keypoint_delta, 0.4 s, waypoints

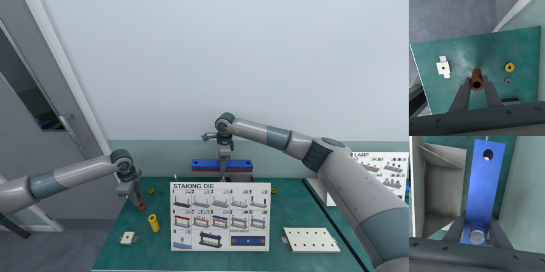R 87 530 507, 0 100 0, 1 0 100, 50. L -319 637 402, 0 100 0, -1 0 100, 30. Base. Camera 1552, 0 55 83, 100 0 0

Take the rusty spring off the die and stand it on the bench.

R500495499500499511500499490 L500518499500500496500501506 B500500500
